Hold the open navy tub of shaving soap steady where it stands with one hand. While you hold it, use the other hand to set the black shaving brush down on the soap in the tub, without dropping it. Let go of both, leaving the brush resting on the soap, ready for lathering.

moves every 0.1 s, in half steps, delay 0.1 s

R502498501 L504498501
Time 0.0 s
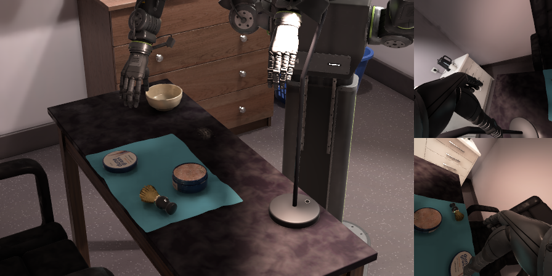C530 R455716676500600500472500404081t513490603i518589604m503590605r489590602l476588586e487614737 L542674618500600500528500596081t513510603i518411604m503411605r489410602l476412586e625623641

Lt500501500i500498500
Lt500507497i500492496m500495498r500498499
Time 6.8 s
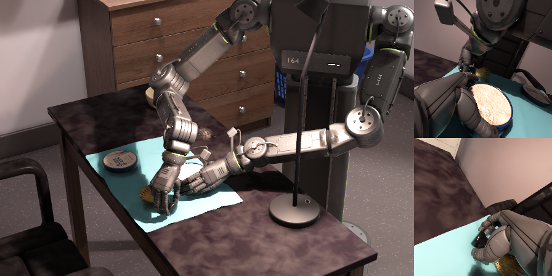C530 R476770620506600502445504417030t512518604i520561606m505561606r492534555l482533550e474724714 L489767652430552549557500582081t513525595i518397596m503398598r489397594l477406582e605724644

Rt501500499i499498499m500500499 Lt500505496i500505504m500501500r500505503l500499499
Rt502505498i499497498m500502498r500500499l500500499 Lt500503497i500500499
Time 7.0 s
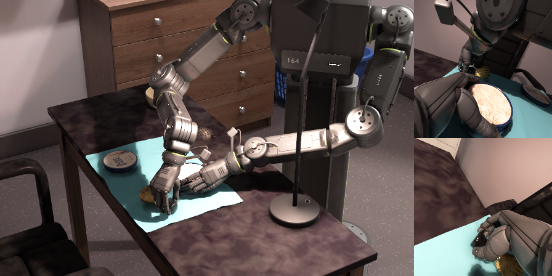C530 R476769620506600501445504417025t512519605i521558607m505555606r492534555l482533550e474724714 L489767652430552549557500582081t513522598i518405601m503405602r489405599l477409584e605724644

Rt502511497i498496498m500500498r500500497l501500498 L502498501t500494502i500504501m500502500r500504502l500502501
Rt501510498i499496499
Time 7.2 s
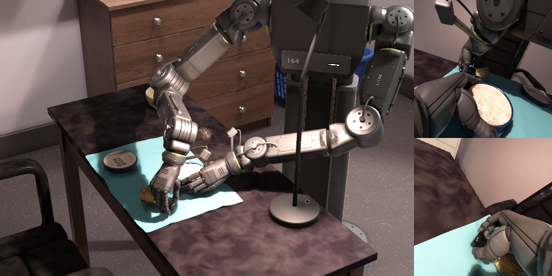C530 R476770620506600502445504417027t513519604i520559605m505557604r492534555l482533549e474724714 L489767652430552549557500582081t513525595i518405601m503402600r489405599l477410584e605724644

Rt500505499m500499500l501500498 Lt500493503i500504502r500504502l499501501
Rt501505499i500494499m500498500r500500498l500500498 Lt500502499i500499500m500500501r500500501
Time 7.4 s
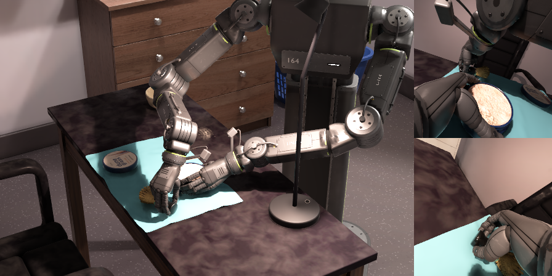C530 R476770620506600502445504417025t512520604i520560605m505557604r492534553l483533548e474724714 L489767652430552549557500582081t513518599i518408602m503406602r489409601l477413586e605724644

Rt501506499r500500498l500500498 Lt500497502i500499500m500503502r500501501
Rt501507499r500500498l500500498 Li500498499m500503502
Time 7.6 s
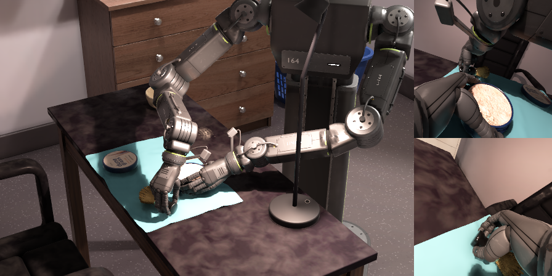C530 R476770620506600502445504417025t512520604i520559605m505556604r492534552l482533547e474724714 L489767652430552549557500582081t513519599i518407602m503406602r489409602l476412586e605724644

Ri499494499r500500498 Lt500497502m500504503
Lt500502499i500502501m500499500r500503500l500502501
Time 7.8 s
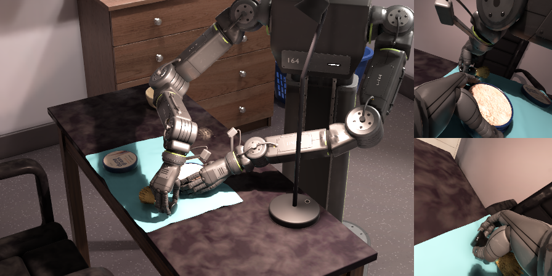C530 R476770620506600502445504417025t512520604i520559605m505556604r492533551l482533546e474724714 L489767652430552549557500582081t513516600i518406602m503408604r489409602l476412586e605724644

Rr500501498l500501498 Lt499498500i500505502m500501499
Lt499493502i500507503m500502500r500502500
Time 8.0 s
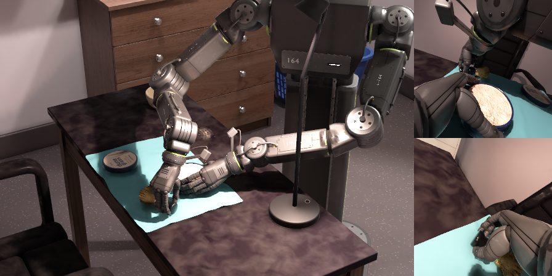C530 R476770620506600502445504417025t512520604i520559605m505556604r492533550l482533545e474724714 L489767652430552549557500582081t513517600i518407602m503407604r489410602l476413586e605724644

Lt500491503i500506502r500503501
Li500506503m500505502r500504501
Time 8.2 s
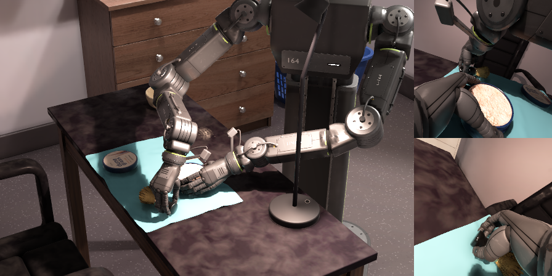C530 R476770620506600502445504417025t512520604i520559605m505556604r492534549l482534544e474724714 L489767652430552549557500582081t513515601i518409603m503408604r489410602l476414587e605724644

Rm500498499r500501499l500501499 Lt499491502i500508503m500506501l500502501
Lt498492502m500506501
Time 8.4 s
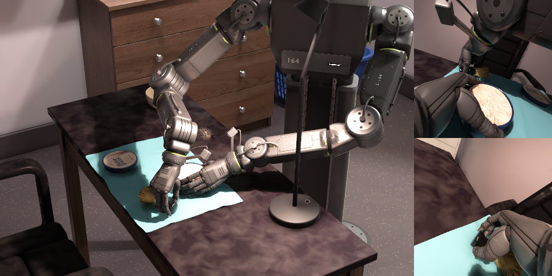C530 R476769620506600502445504417025t512520604i520559605m505556604r492534548l482534544e474724714 L489767652430552549557500582081t514514601i518408603m503408604r489411602l476414587e605724644

Lt497492502
hold
R502494501t502509498m500498499r499501500
R502474501500496500500t502513497i499492498m500496499
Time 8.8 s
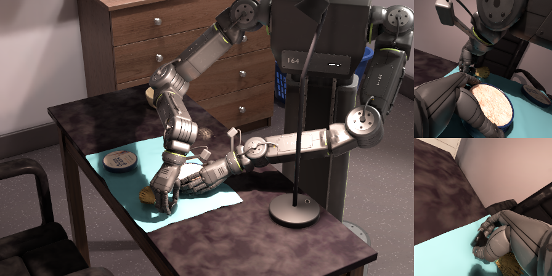C530 R476770620506600502445504417025t512520604i520559605m505556604r492535548l482535543e474724714 L489767652430552549557500582081t514514601i518408603m503409604r489411602l476416587e605724644

R502452501500492500500t502514497r500501499
R501442503500480500500i499491498m499495499
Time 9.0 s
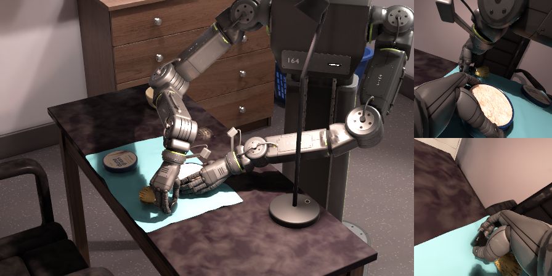C530 R476767620506600501446504416024t512520604i520559605m506556604r491536548l482535543e473724714 L489767652430552549557500582081t514514601i518408603m503409604r489411602l476416587e605724644

R501444503500466500500t502514497m499494498
R501448504498456499500t502515497 Lt496492501m500504501r501504501
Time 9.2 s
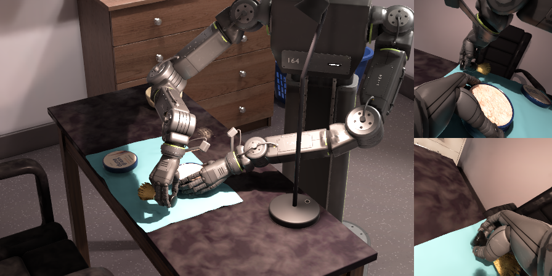C530 R476763620505600502451504413024t512520604i520559605m505556605r492536547l482535543e472722714 L489767652430552549557500582081t514514601i518408603m503409604r489411602l476416587e605724644

R500450506498454499500t502517495i499490497m500493497
R502454515498452499500t502519494i499488497m500492497
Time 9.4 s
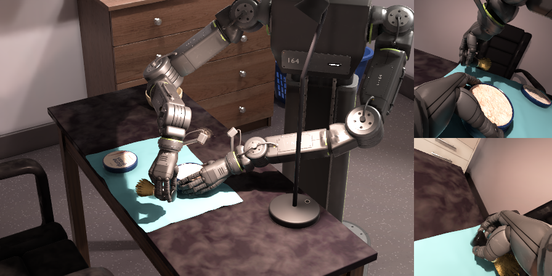C530 R476758620505600502463504407024t512521604i520559605m505555605r492536547l482535543e469719715 L489767652430552549557500582081t514514601i518408603m503409605r490411602l476416587e605724644

R503458524498452499500t503520494
R503466532498452499500
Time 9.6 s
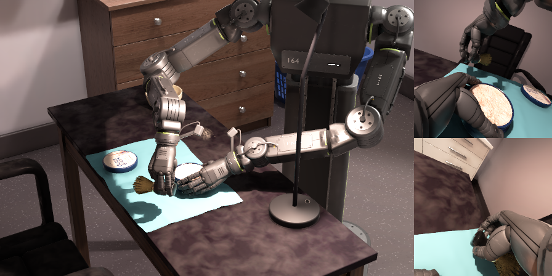C530 R476755621505600502477504403023t512521604i521558605m505555604r492536547l482535543e467716717 L489767652430552549557500582081t514514601i518408603m503409605r490411602l476416587e605724644

R502474540499452497500
R503484545501452498500
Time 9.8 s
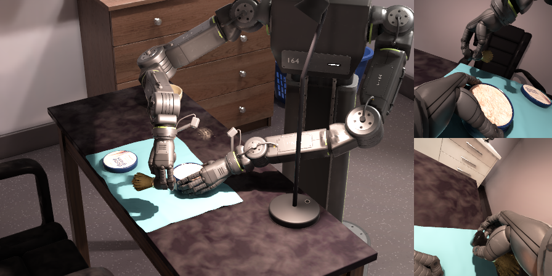C530 R476752624505600503491503400023t512521604i521558605m505555604r492536547l482535543e465712719 L489767652430552549557500582081t514514601i518408603m503409605r490411602l476416587e605724644

R504490547501452498500
R504494547500454500500
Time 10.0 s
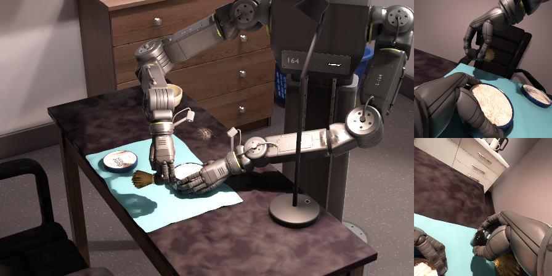C530 R476751628505600503505503400023t512521604i521558605m505555604r492536547l482535543e463709723 L489767652430552549557500582081t514514601i518408603m503409605r490411602l476416587e605724644

R504496549498452499500
R504498549498452499500 Lt495494501m501505501
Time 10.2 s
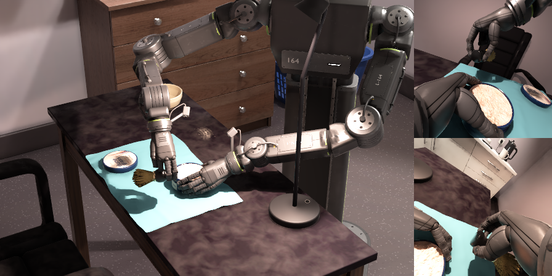C530 R476750632504600504519503402023t512521604i521558605m505555604r492536547l482535543e461705726 L489767652430552549557500582081t514514601i518408603m503409605r490411602l476416587e605724644

R504498549501452498500
R506498550501452498500
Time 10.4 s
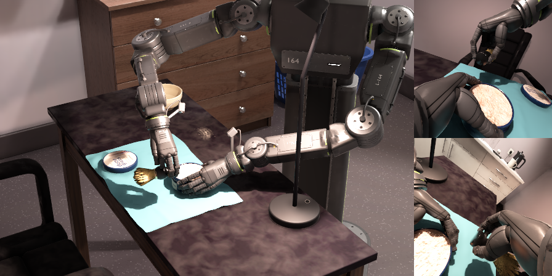C530 R476750636504600503533502405023t512521604i521558605m505555604r492536547l482535543e460702729 L489767652430552549557500582081t513514601i518408603m504409605r490411602l476416587e605724644

R508498549501452498500
R510498549500452500500
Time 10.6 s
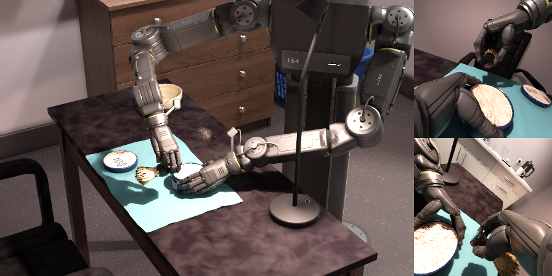C530 R477750640503600504546502411023t512521604i521558605m505555604r492536547l482535543e459700731 L489767652430552549557500582081t513514601i518408603m504409605r490411602l476416587e605724644

R512498548500452500500
R514500548500452500500
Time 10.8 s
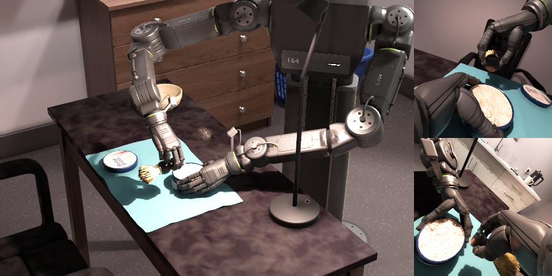C530 R477750644503600504558502418023t512521604i521558605m505555604r492536547l482535543e459698733 L489767652430552549557500582081t513514601i518408603m504409605r490411602l476416587e605724644

R516500549501452498500
R517500547501452498500
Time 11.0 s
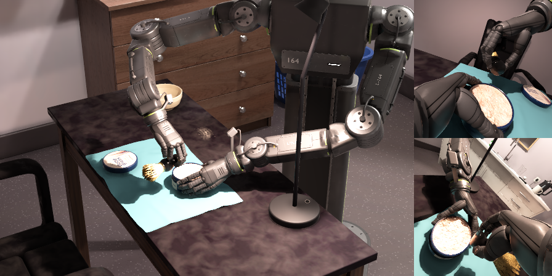C530 R478750648502600504569502427023t512521604i521558605m505555604r492536547l482535543e459697734 L489767652430552549557500582081t513514601i518408603m504409605r490411602l476416587e605724644

R519500546501452498500
R521502546500452500500 Lt497493501m500504500r500505501
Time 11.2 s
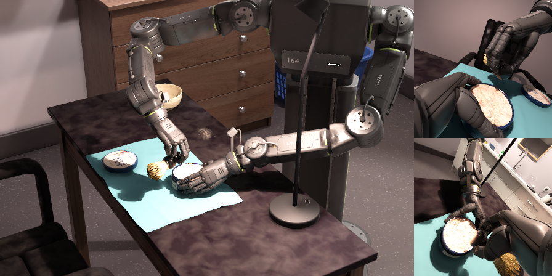C530 R480750652502600504578501438023t512521604i521558605m505555604r492536547l482535543e458695735 L489767652430552549557500582081t513514601i518408603m504409605r490411602l476416587e605724644

R523502547500452500500
R524502545500452500500
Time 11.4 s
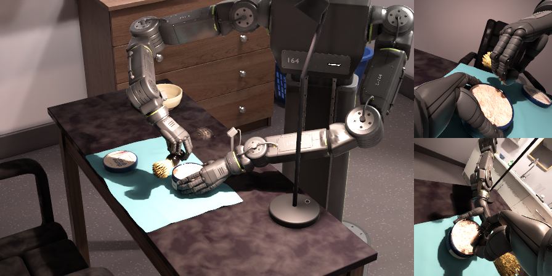C530 R481750655501600504586501449023t512521604i521558605m505555604r492536547l482535543e458695736 L489767652430552549557500582081t513514601i518408603m504409605r490412602l476416587e605724644

R522502544501452498500
R522504544501452498500
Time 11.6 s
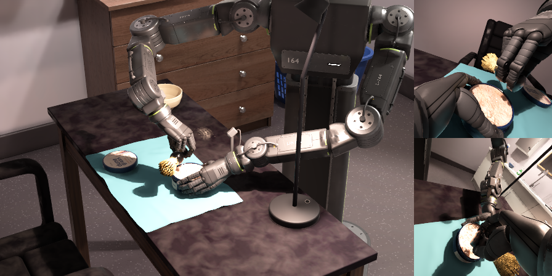C530 R483751659501600504592501462023t512521604i521558605m505555604r492536547l482535543e458694736 L489767652430552549557500582081t513514601i518408603m504409604r490412602l476416587e605724644

R524508543500452500500e499496497
R525512541500452500500e497492491
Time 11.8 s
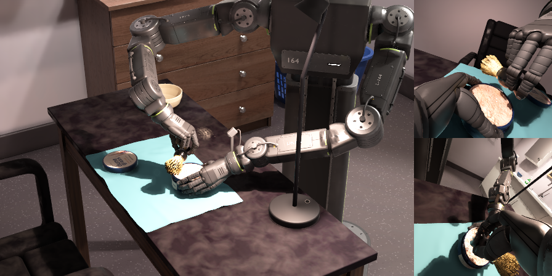C530 R485751663501600504597500476023t512521604i521558605m505555604r492536547l482535543e458694736 L489767652430552549557500582081t513514601i518408603m504409604r490412602l476416587e605724644

R522514536500456500500m499491496e497492491
R517512526501468498500e499500491
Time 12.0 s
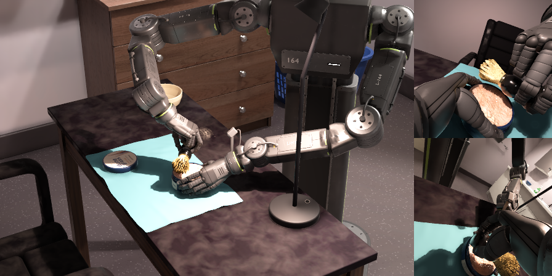C530 R487752666500600504599500490023t512521604i521558605m505555604r492536547l482535543e458693736 L489767652430552549557500582081t513514601i518408603m504409604r490412602l476416587e605724644

Re499500496
R505502506500494500500
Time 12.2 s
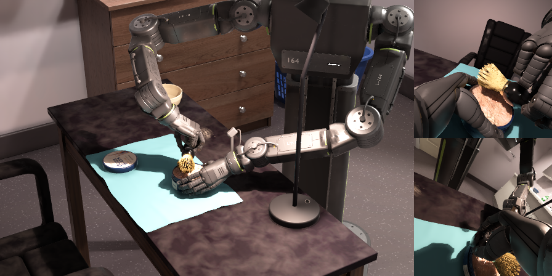C530 R488754668500600504600500499023t512521604i521558605m505555604r492536547l482535543e458693735 L489767652430552549557500582081t513514601i518408603m504409604r490412602l476416587e605724644

hold
hold
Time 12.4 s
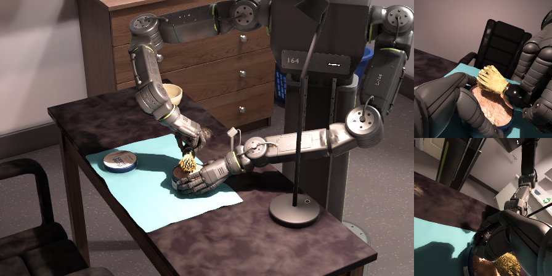C530 R488754668500600504600500500023t512521604i521558605m505555604r492536547l482535543e458693735 L489767652430552549557500582081t513514601i518408603m504409604r490412602l476416587e605724644

hold
R504506499
R507516498
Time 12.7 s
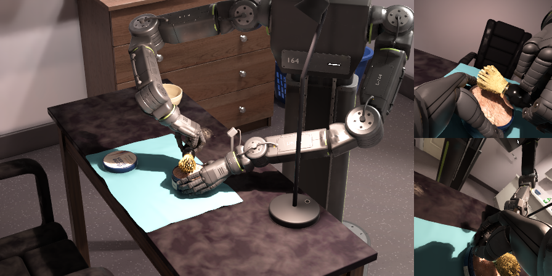C530 R488754668500600504600500500023t512521604i521558605m505555604r492536547l482535543e458693735 L489767652430552549557500582081t513514601i518408603m504409604r490412602l476416587e605724644

R507526498
R506528500
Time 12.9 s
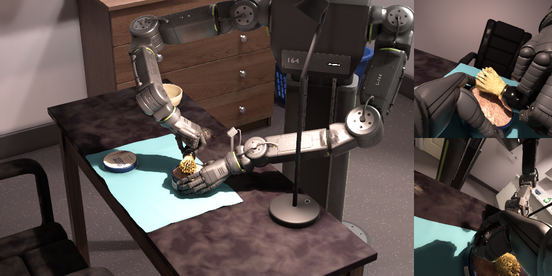C530 R489756668500600504600500500023t512521604i521558605m505555604r492536547l482535543e458694734 L489767652430552549557500582081t513514601i518408603m504409604r490412602l476416587e605724644

R504524501
R502516501
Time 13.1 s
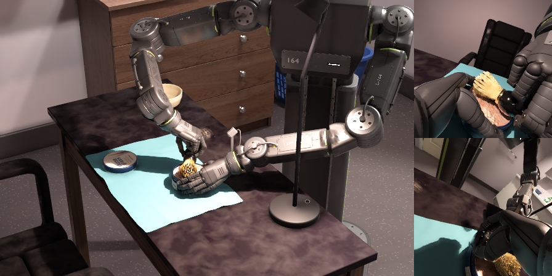C530 R489758668500600504600500500023t512521604i521558605m505555604r492536547l482535543e458696734 L489767652430552549557500582081t513514601i518408603m504409604r490412602l476416587e605724644

R502508501
hold
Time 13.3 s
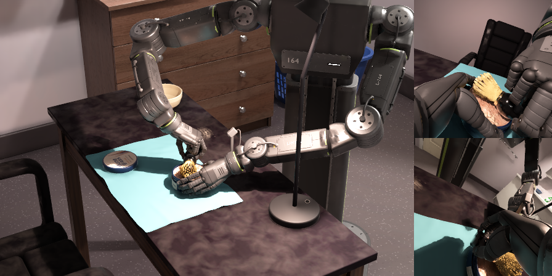C530 R489760668500600504600500500023t512521604i521558605m505555604r492536547l482535543e458697734 L489767652430552549557500582081t513514601i518408603m504409604r490412602l476416587e605724644

hold
Rt502515496i498491498m500494498 Lt497494501i498509503m500504501r501505501
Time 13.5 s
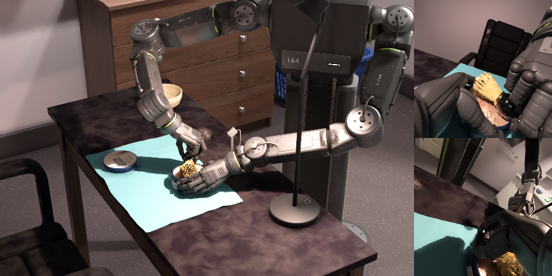C530 R489760668500600504600500500023t512520604i521558605m505555604r492536547l482535543e459697734 L489767652430552549557500582081t513514601i518408603m504409604r490412602l476416587e605724644

R501500503t501505499i499497499m500498499
Rt500499500i500501500m500501500
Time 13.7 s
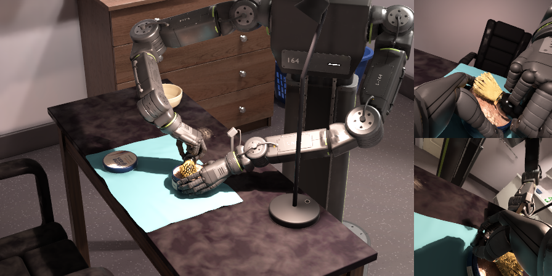C530 R489760668500600504600500500024t512520604i520558605m505555604r492536547l482535543e459697734 L489767652430552549557500582081t513514601i518408603m504409604r490412602l476416587e605724644

Rt500499500i501501500m500501500
Rt500499500i501502500m500502500
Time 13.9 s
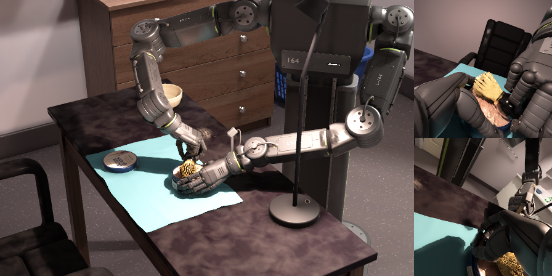C530 R489760668500600504600500500026t512519604i520560605m505556604r492536547l482535543e459697734 L489767652430552549557500582081t513514601i517408603m504409605r490412602l476416587e605724644

Rt500498500i500502500m500502500
Rt500495500i500505500m500506501r500499501l500500501
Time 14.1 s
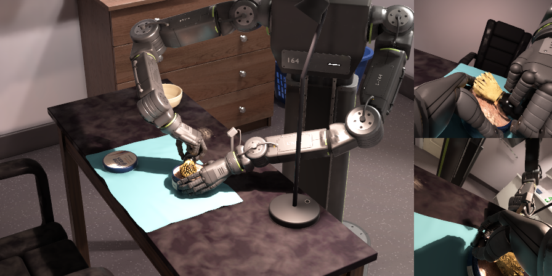C530 R489760668500600504600500500028t512518604i521561605m505557604r492536547l482535543e459697734 L489767652430552549557500582081t513514601i517408603m504409605r490412602l476416587e605724644

Rt501492500i500508500m500510501l501498502
Ri499506500m500509501r500498505l500499503
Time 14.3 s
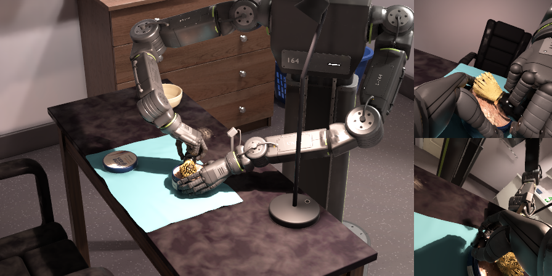C530 R489760668500600504600500500034t512515604i521564605m505560605r492536547l482535543e459697734 L489767652430552549557500582081t513514601i517408603m504409605r490412602l476416587e605724644

Rr500499503
Rt500499500r500499506l500499505
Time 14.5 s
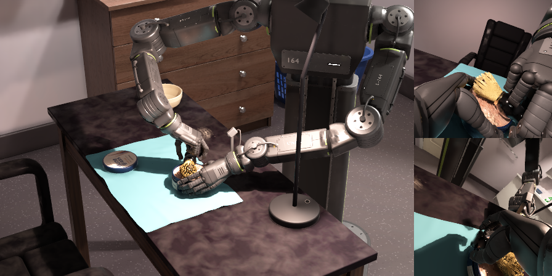C530 R489760668500600504600500500044t513511604i520568605m505567605r492534550l482533545e459697734 L489767652430552549557500582081t513514601i517408603m504409605r490412602l476416587e605724644

hold
R501496503
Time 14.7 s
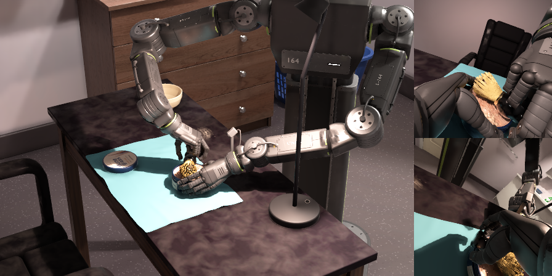C530 R489760668500600504600500500045t513510604i520568605m505568605r492534553l482533548e459697734 L489767652430552549557500582081t513514601i517408603m504409605r490412602l476416587e605724644

R502480507
R502460515
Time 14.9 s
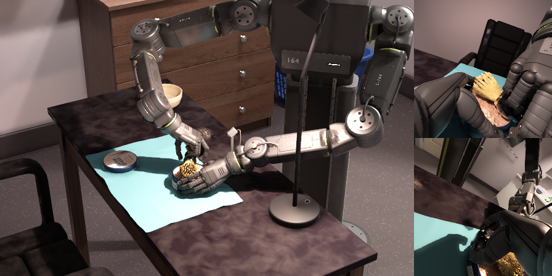C530 R489760668500600504600500500045t513510604i520568605m505568605r492534555l482532549e459697734 L489767652430552549557500582081t513514601i517408603m504409605r490412602l476416587e605724644

R504436528
R503418539
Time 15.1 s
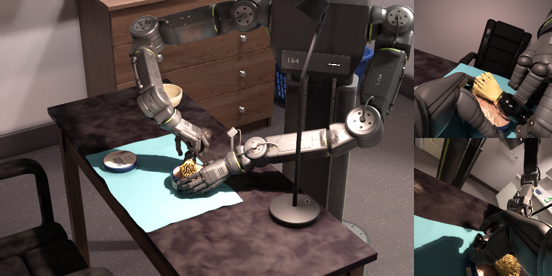C530 R489756669500600504600500500045t513510604i520568605m505568605r492534555l482532549e458694735 L489767652430552549557500582081t513514601i517408603m504409605r490412602l476416587e605724644

R502406549
R502402555
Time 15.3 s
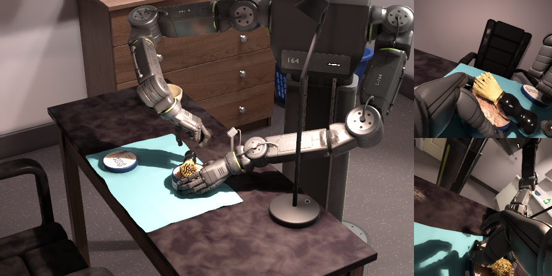C530 R489749673499600503600501500045t513510604i520568605m505568605r492534555l482532549e457687737 L489767652430552549557500582081t513514601i517408603m504409605r490412602l476416587e605724644

R501404557l500500501
R502414553
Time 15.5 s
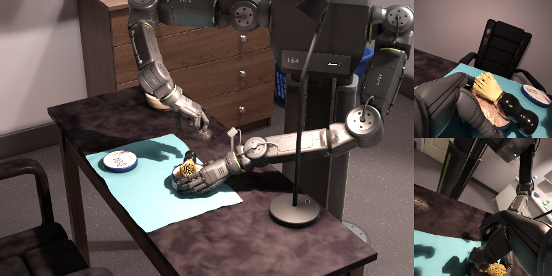C530 R489741677499600503600501500045t513510604i520568605m505568605r492534555l482532549e457676741 L489767652430552549557500582081t513514601i517408603m504409605r490412602l476416587e605724644

R501442536 Li500509503r500505501
R502470520
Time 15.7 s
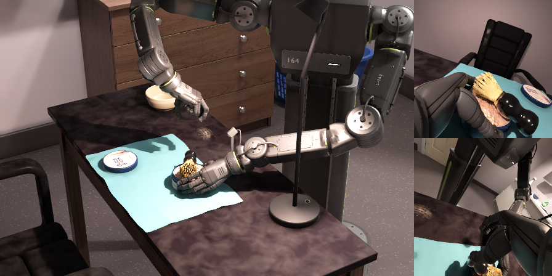C530 R489734682499600503600501500045t513510604i520568605m505568605r492534555l482532550e458663744 L489767652430552549557500582081t513514601i517408603m504409605r490412602l476416587e605724644

hold
hold
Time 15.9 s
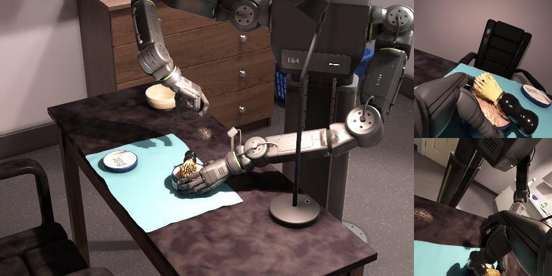C530 R489732683500600503600500500045t513510604i520568605m505568605r492534555l482532550e460659745 L489767652430552549557500582081t513514601i518409603m504409605r490412602l476416587e605724644

hold
Lt498497501i500504501m500501500r500502501
Lt500499500i500500501m500499500r500499500
Lt500501499i500499499l500499499
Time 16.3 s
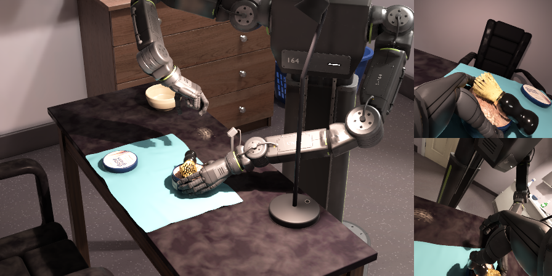C530 R489731683500600504600500500045t513510604i520568605m505568605r492534555l482532550e460658745 L489767652430552549557500582081t513515601i518409603m504409605r490412602l476416587e605724644

Lt500502499i500499499m500499499r500499500l500498499
Lt498502499i500498499m500498498r500498500l500497498
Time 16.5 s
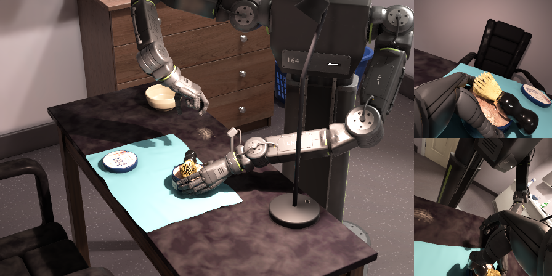C530 R489731683500600504600500500045t513510604i520568605m505568605r492534555l482532550e460658745 L489767652430552549557500582081t514516600i518406602m504408605r490411602l476416587e605724644

Lt499502499i500495497m500497498r500497499l500497498
Lt500507495i499489491m500489493r500492495l500491494
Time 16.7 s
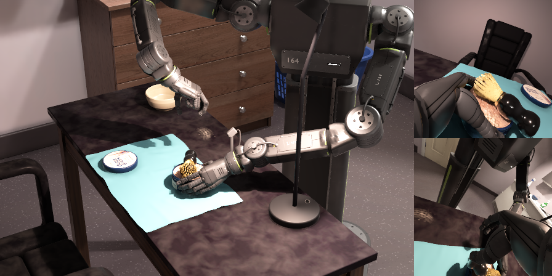C530 R489732683500600504600500500045t513510604i520568605m505568605r492534555l482532550e460658745 L489767652430552549557500582081t514518599i518407603m504408604r489410602l476414586e605724644

Lt501509494i499487489m500489493r500488492l500489492
Lt498505496i500492493l500491493
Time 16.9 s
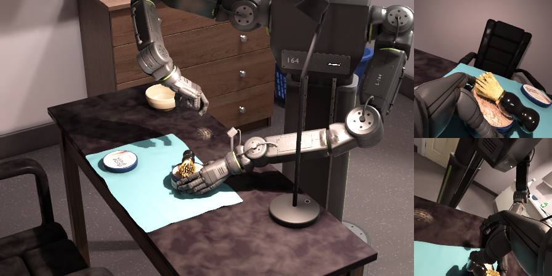C530 R489732683500600504600500500045t513510604i520568605m505568605r492534555l482532550e460658745 L489767652430552549557500582081t513521598i518402600m504404601r489407600l476410584e605724644

Lt499501499i500497498r500492495l499494494
L507488498i500501501l499496496
